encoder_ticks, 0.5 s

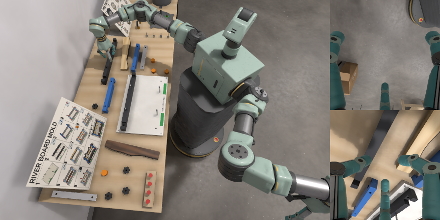R joints 108 73 -116 69 -113 101 0, 448 -613 110, 0 1 -100, -80 61 0, 55, tips 0 -36 146, 31 18 146, -31 18 146. L joints 112 19 63 106 19 126 92, 186 579 313, 0 0 -100, 0 -100 0, 142, tips 0 82 147, 71 -41 147, -71 -41 147. Torso joints 379. Base. Camera 564 320 1002, -22 -37 -90, -84 54 -1
3277,2877,734,2831,764,3199,2051,55,0,-36,146,31,18,146,-31,18,146,3327,2269,2769,3252,2269,3486,3100,142,0,82,147,71,-41,147,-71,-41,147,379,0,0,2048

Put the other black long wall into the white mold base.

3139,2845,757,2664,857,3088,1956,56,0,-36,146,31,18,146,-31,18,146,3327,2269,2768,3253,2270,3486,3100,142,0,82,147,71,-41,147,-71,-41,147,379,0,0,2048
